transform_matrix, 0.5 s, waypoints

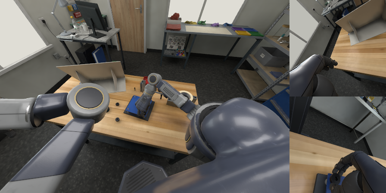R 398 -206 866, 0 0 -100, -35 94 0, 20, tips 16 28 124, 24 63 126, 6 64 125, -10 42 56, -22 42 50. L 467 274 1120, 0 0 -100, -100 -1 0, 96, tips 15 12 123, 21 -106 124, 4 -106 125, -13 -107 122, -28 -104 102. Base. Head -30 50. Camera 100 -40 1438, 56 -32 -76, -50 -87 0
right matrix: -0.937 -0.348 0.005 0.398 -0.348 0.937 -0.002 -0.206 -0.003 -0.004 -1.000 0.866; gripper: 0.020; thumb: 0.016 0.028 0.124; index: 0.024 0.063 0.126; middle: 0.006 0.064 0.125; ring: -0.010 0.042 0.056; little: -0.022 0.042 0.050
left matrix: 0.010 -1.000 -0.002 0.467 -1.000 -0.010 0.001 0.274 -0.001 0.002 -1.000 1.120; gripper: 0.096; thumb: 0.015 0.012 0.123; index: 0.021 -0.106 0.124; middle: 0.004 -0.106 0.125; ring: -0.013 -0.107 0.122; little: -0.028 -0.104 0.102
base: 0.000 0.000 0.000
head: -0.518 0.866

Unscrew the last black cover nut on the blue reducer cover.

right matrix: -0.996 -0.095 0.001 0.398 -0.095 0.996 -0.005 -0.206 -0.001 -0.005 -1.000 0.865; gripper: 0.028; thumb: 0.016 0.023 0.125; index: 0.024 0.067 0.126; middle: 0.006 0.068 0.125; ring: -0.011 0.042 0.056; little: -0.021 0.042 0.050
left matrix: 0.000 -1.000 -0.001 0.468 -1.000 0.000 0.001 0.275 -0.001 0.001 -1.000 1.120
head: -0.514 0.864
